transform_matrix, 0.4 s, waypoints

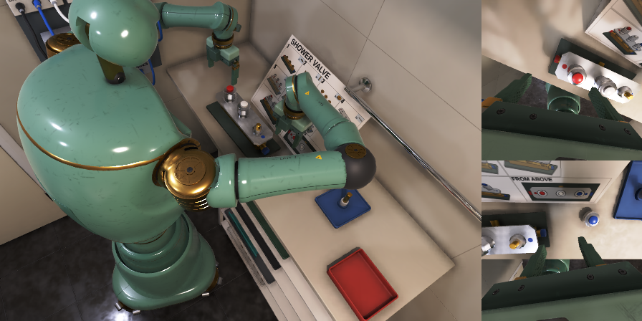R 458 -201 963, 0 0 -100, 0 -100 0, 62. L 490 134 984, 0 0 -100, 0 -100 0, 110. Base. Camera -110 -510 1762, 42 36 -84, 71 -70 6
right matrix: 1.000 -0.002 0.004 0.458 -0.002 -1.000 -0.004 -0.201 0.004 0.004 -1.000 0.963; gripper: 0.062
left matrix: 1.000 0.001 -0.001 0.490 0.001 -1.000 0.000 0.134 -0.001 0.000 -1.000 0.984; gripper: 0.110
base: 0.000 0.000 0.000

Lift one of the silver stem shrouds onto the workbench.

right matrix: 1.000 -0.001 -0.003 0.460 -0.001 -1.000 0.002 -0.086 -0.003 -0.002 -1.000 0.956; gripper: 0.059
left matrix: 1.000 0.001 0.000 0.490 0.001 -1.000 -0.001 0.135 0.000 0.001 -1.000 0.984
